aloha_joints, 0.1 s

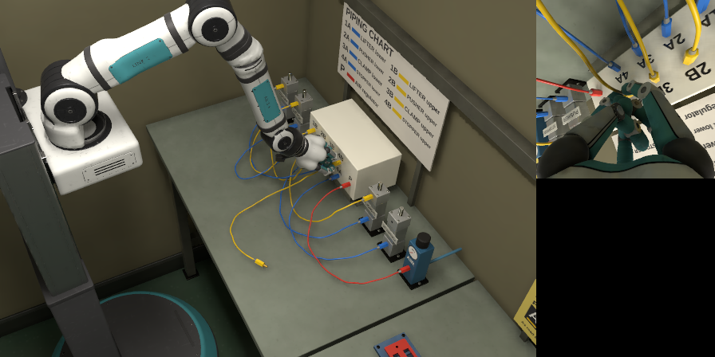R joints 15 60 103 -16 -29 6, 697 -135 130, 70 -5 -71, 71 -5 70, 24, tips 0 32 89, 9 -9 147, -3 -11 124, 9 -14 107, -9 -9 146. Torso joints 940. Base. Camera -78 -1137 1398, 34 60 -73, 87 -49 0
[0.261, 1.054, 1.805, -0.275, -0.506, 0.106, 0.15, 0.000, 0.032, 0.089, 0.009, -0.009, 0.147, -0.003, -0.011, 0.124, 0.009, -0.014, 0.107, -0.009, -0.009, 0.146, 0.940, 0.000, 0.000, 0.000]

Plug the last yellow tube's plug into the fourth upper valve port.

[0.260, 1.058, 1.799, -0.275, -0.508, 0.106, 0.19, 0.000, 0.028, 0.100, 0.018, -0.008, 0.148, -0.012, -0.016, 0.111, 0.012, -0.016, 0.094, -0.018, -0.008, 0.147, 0.940, 0.000, 0.000, 0.000]
